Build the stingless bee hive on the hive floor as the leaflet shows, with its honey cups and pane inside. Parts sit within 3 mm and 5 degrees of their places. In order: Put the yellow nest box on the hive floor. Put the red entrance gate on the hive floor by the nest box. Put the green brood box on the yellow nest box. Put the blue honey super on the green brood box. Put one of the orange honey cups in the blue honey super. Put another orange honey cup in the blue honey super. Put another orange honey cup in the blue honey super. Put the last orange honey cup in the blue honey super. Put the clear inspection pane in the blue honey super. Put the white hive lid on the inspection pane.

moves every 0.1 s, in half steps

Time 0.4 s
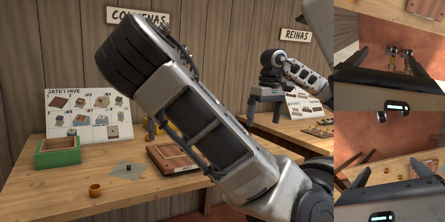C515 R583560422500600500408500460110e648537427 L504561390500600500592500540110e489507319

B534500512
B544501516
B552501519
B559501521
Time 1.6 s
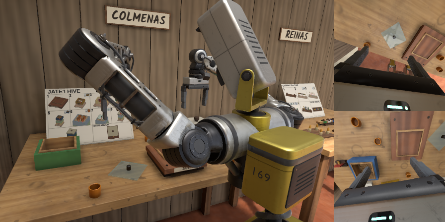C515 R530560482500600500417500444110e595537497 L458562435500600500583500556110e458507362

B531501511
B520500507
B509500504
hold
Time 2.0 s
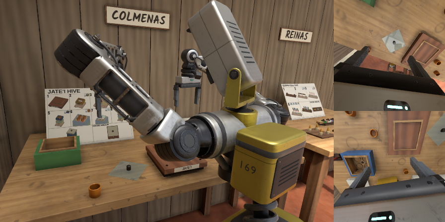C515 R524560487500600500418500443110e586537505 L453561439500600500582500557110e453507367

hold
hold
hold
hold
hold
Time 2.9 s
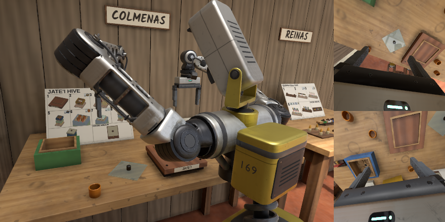C515 R524562492501600497408500461110e589533504 L454561439500600500582500557110e453507367

R485524567489570498460e514470490
R486524571489572498460e505488497
R488526569490574500476e501506504
R487530565490574502500e501516506
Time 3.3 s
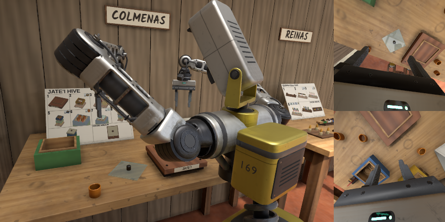C515 R521567507498599488401500514050e591531504 L454561439500600500582500557110e453507367

R485528567491574504500
R482526570489574505500
R480526571491574506500
R480526569494574508500
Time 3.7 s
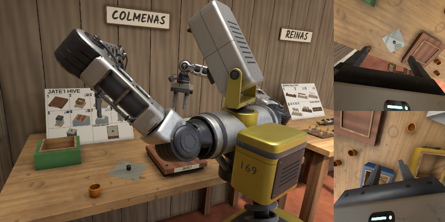C515 R517573522487598484423501564050e590535505 L454561439500600500582500557110e453507367

R478522571494574510500
R479522573495574512500
R479524575497572511500
R479524577498574511500
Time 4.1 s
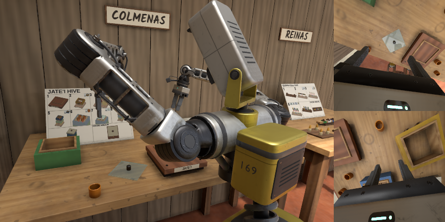C515 R513578538473596491469500595050e589538506 L454561439500600500582500557110e453507367

R484524578499574513500
R488526579501574512500
R488524579503574512500
R486522577505574511500
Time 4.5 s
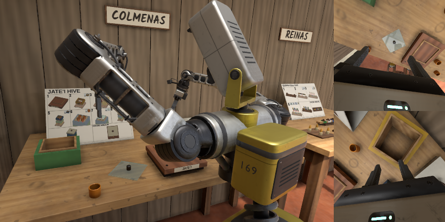C515 R510584555465593509524500597050e586541506 L454561439500600500582500557110e453507367

R486524577505574511500
R488526577507572511500
R489526573508568508500
R491524564508558506500
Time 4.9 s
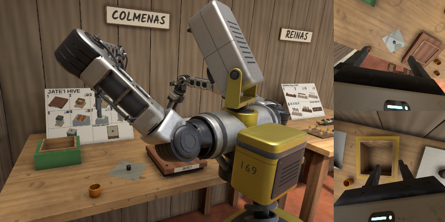C515 R508589571468590530570500571050e577545505 L454561439500600500582500557110e453507367

R492526543507538504500
R496528519504518501500
R499518506
hold
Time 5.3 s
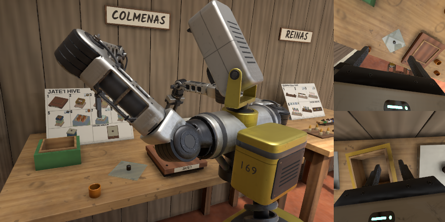C515 R507594577473588538582500557050e571548503 L454561439500600500582500557110e453507367

R498500500500500500500
hold
hold
hold
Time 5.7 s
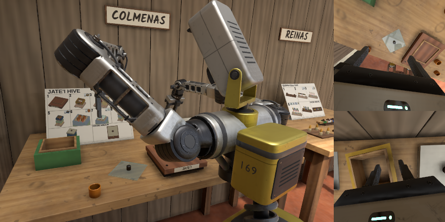C515 R507594577473588538582500557050e570548503 L454561439500600500582500557110e453507367

R499514496
R501530496
R503546495
R503552497
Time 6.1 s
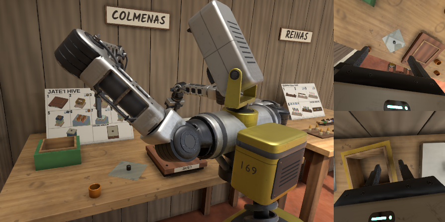C515 R507600576473588538582500557050e572550504 L454561439500600500582500557110e453507367

R503552497
R502544500
R502534500
R500522502
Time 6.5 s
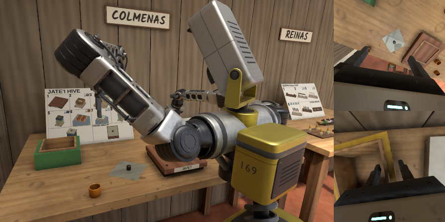C515 R507609576473588538582500557050e574555505 L454561439500600500582500557110e453507367

hold
R500502500
hold
R500500500500500500460
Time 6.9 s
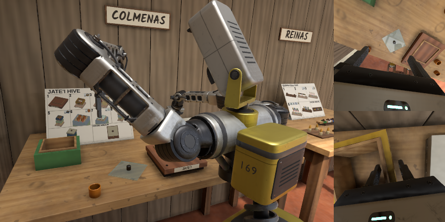C515 R508611576473588538582500557050e573555505 L454561439500600500582500557110e453507367

R500500500500500500460
R500500500500500500460
R500500500500500500479
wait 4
R500486500
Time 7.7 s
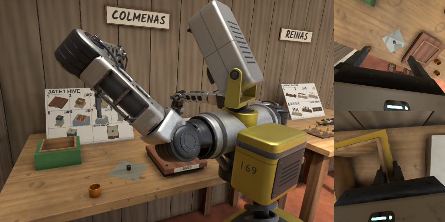C515 R508611576473588538582500557022e573555505 L454561439500600500582500557110e453507367

R500470500
R499448494500498502500
R500440482499494504500
R500452459499484504500
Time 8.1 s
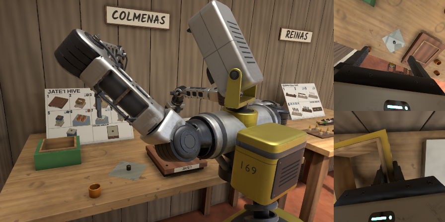C515 R508602575473588538581499559022e576550505 L453561439500600500582500557110e453507367

R497472429499472502500
R493480403498462500500e570466510
R489478387499456502500
R487478380499454502500
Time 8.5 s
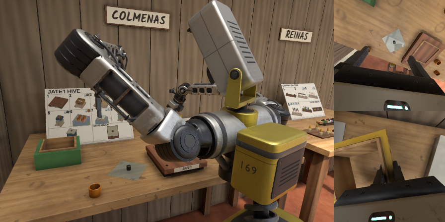C515 R506597556464588530563499578022e591543507 L454561439500600500582500557110e453507367

R487480380498454500500
R487480380496454501500
R487480380496452501500
R491482377498452500500
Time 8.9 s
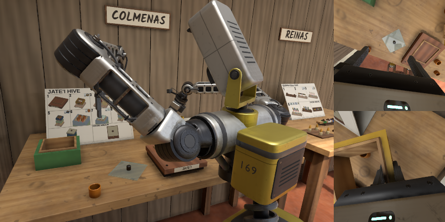C515 R504594530456588516532499595022e599541507 L454561439500600500582500557110e453507367

R492484372499452502500
R494482372497452503500e507486496
R497482375496454501500e497488497
R496486380498454500500e487496499
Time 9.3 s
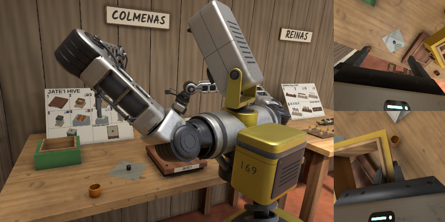C515 R503590504453588500498499600022e601539507 L454561439500600500582500557110e453507367

R496490388498456500500e484498500
R496490406498462500500
R497494427496470499500
R497512453496476499500
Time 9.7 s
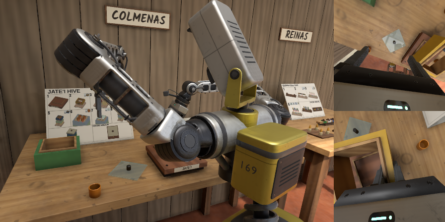C515 R502589483455588487470499595022e597538506 L454561439500600500582500557110e453507367

R499530478498480500500
R498536492498488500500
R500530498
R500516500
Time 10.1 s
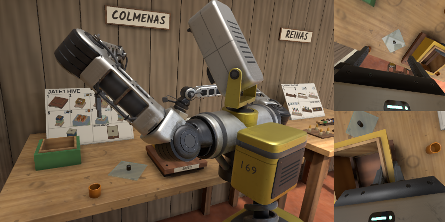C515 R501596481456588482461499592022e596542507 L454561439500600500582500557110e453507367

R502504501498500499500
hold
R500498500498500499500
hold
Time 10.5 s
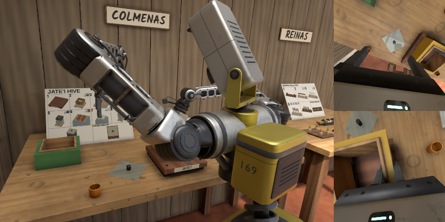C515 R502597481456588482461499592022e596543507 L454561439500600500582500557110e453507367

hold
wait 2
R501496498
hold
hold
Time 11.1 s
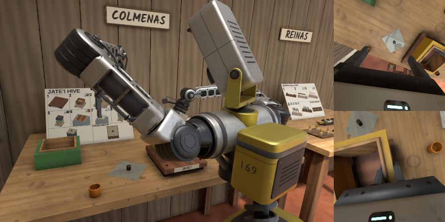C515 R502597481457588482461499592022e595543507 L454561439500600500582500557110e453507367

R502498500
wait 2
R498502499498500499500
R496508499
R498510499
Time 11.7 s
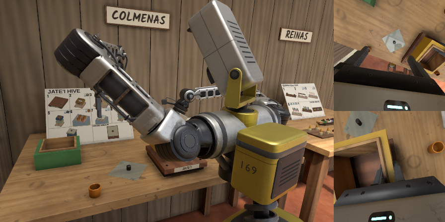C515 R501598481457588482461500592022e595543508 L454561439500600500582500557110e453507367

R500508498496500499500
R501508496
R500508498
R500508500
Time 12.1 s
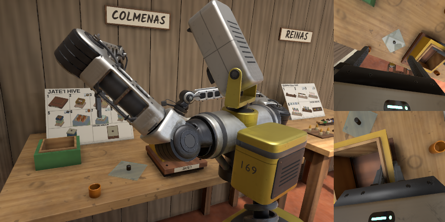C515 R501600480457588481461500592022e594544508 L454561439500600500582500557110e453507367

R501510498498500499500
R500508498
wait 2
R500498500
hold
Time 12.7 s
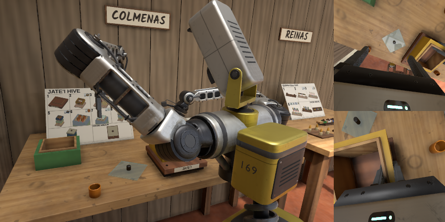C515 R501600481457588481461500592022e594544508 L454561439500600500582500557110e453507367

hold
hold
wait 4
R500500500500500500520
hold
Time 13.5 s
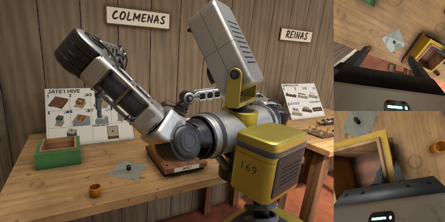C515 R501600481457588481461500592024e594544508 L454561439500600500582500557110e453507367

hold
hold
hold
hold
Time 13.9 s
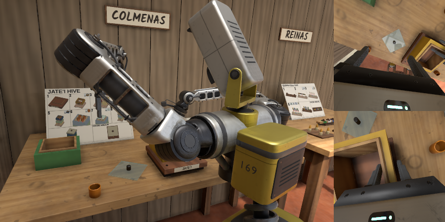C515 R501600481457588481461501592042e594544508 L454561439500600500582500557110e453507367

R501484498 L489502488e489514488
R501464496 L478506477e484522475
R501440494 L461512458
R503424495 L450514446
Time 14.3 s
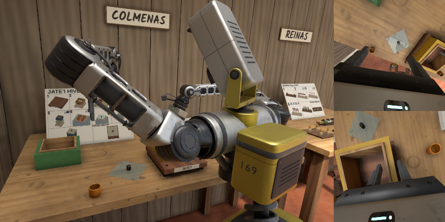C515 R501591480457588481461501592042e595541507 L448563433500600500582500557110e450511362

R502422501 L443512444
R506434509 L444510448
R525462527 L457510459
R546486546 L473508474
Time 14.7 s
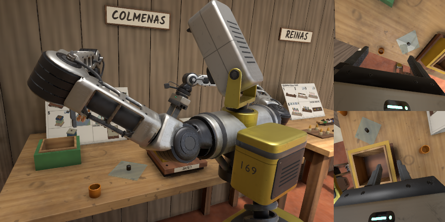C515 R505579483457588481461501592042e598537506 L437566422500600500582499557110e447518352

R567500566e572516501 L489504488
R580506577e583518496 L497502497
R587510578
R587514578 L500500500
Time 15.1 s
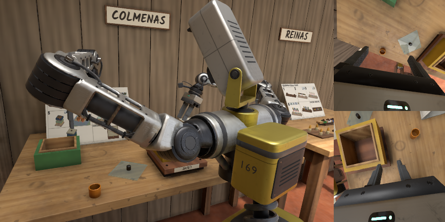C515 R522581500457588481461501592042e615541506 L436566421500600500582500557110e447519351

R590512581
R594510584
R592508585
R588510584
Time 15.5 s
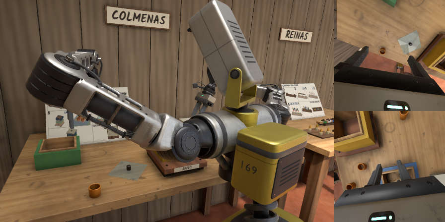C515 R542583517457588481460501592042e630547501 L436566421500600500582500557110e447519351

R588510584e537512483
R590510583e529504485
R583510581
R571508573
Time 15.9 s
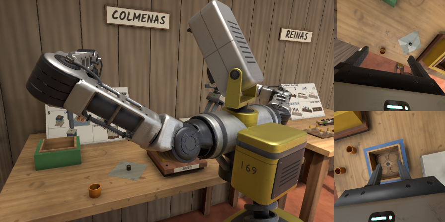C515 R560585535457588481460501592042e637550498 L436566421500600500582500557110e447519351

R552508553
R535506533
R518504514
hold
